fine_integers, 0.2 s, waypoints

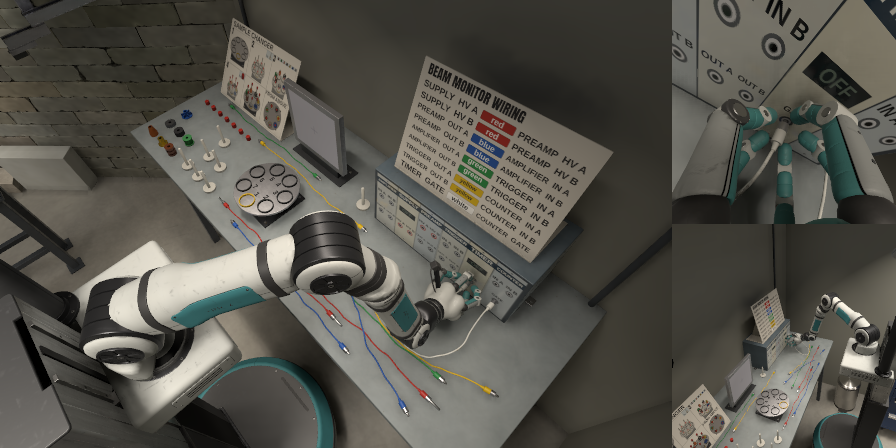R 696 -271 82, 90 1 -44, -13 -95 -28, 36, tips 0 -26 146, 24 -8 146, 15 20 146, -15 22 147, -25 -9 146. Base. Camera 185 -435 1064, 34 46 -82, 74 -67 -7
69560,-27128,8171,-24990,3872,-15570,3569,0,-2588,14628,2398,-794,14588,1490,2048,14589,-1462,2189,14651,-2462,-861,14627,0,0,0

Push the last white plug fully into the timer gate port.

69277,-27144,7771,-23681,3655,-17241,3844,0,-2639,14627,2529,-850,14597,1583,2161,14598,-1626,2226,14696,-2562,-861,14627,-20,-3,-3
